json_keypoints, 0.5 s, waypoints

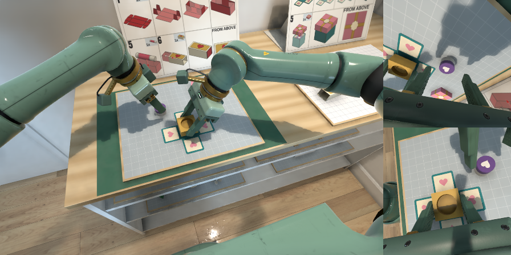R 459 -109 37, 1 50 -86, 100 -2 0, 51. L 550 -37 63, 9 -35 -93, 96 28 -1, 64. Base. Camera 155 -23 464, 55 -18 -82, -31 -95 0
{"right": {"points": [457.7, -169.3, 140.7, 423.4, -108.4, 37.0, 494.0, -109.7, 36.9]}, "left": {"points": [538.6, 5.6, 175.1, 589.9, -24.7, 62.8, 509.3, -48.5, 63.8]}, "base": [0.0, 0.0, 0.000]}

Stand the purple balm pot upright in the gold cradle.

{"right": {"points": [458.0, -169.4, 140.6, 426.2, -108.5, 36.9, 491.8, -109.6, 36.8]}, "left": {"points": [542.8, -2.7, 161.9, 595.7, -34.2, 50.7, 515.0, -57.5, 50.6]}}
